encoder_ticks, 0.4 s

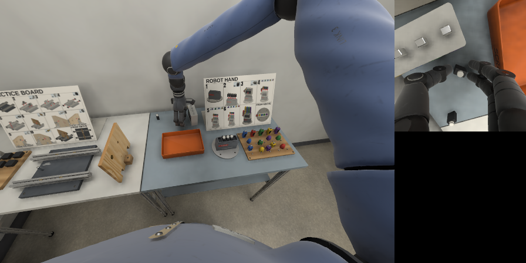R joints 113 -1 -124 93 -55 25 11, 717 155 34, -6 -3 -100, -99 13 5, 33, tips 0 -29 177, 15 27 178, -15 27 178. Torso joints 579. Base. Camera 135 6 611, 65 6 -75, 9 -100 0
3338,2033,634,3110,1417,2328,2177,33,0,-29,177,15,27,178,-15,27,178,579,0,0,2048

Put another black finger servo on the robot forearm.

3338,2033,634,3110,1417,2327,2177,22,0,-22,177,15,21,178,-15,20,178,579,0,0,2048
